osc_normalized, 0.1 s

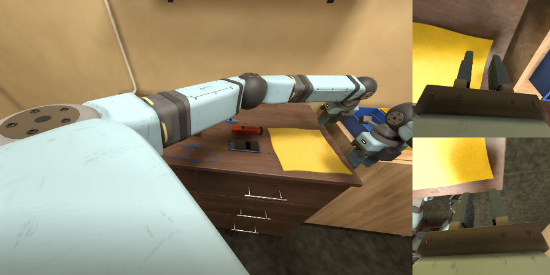R 706 -3 881, 0 0 -100, 75 -66 0, 28. L 847 159 881, 16 19 -97, 75 -66 -1, 28. Camera 118 65 1280, 44 57 -69, 79 -61 0

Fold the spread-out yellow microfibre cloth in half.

[0.009, 0.006, -0.038, 0.000, 0.000, 0.000, 0.40, 0.010, 0.009, -0.037, -0.004, -0.005, 0.000, 0.41]
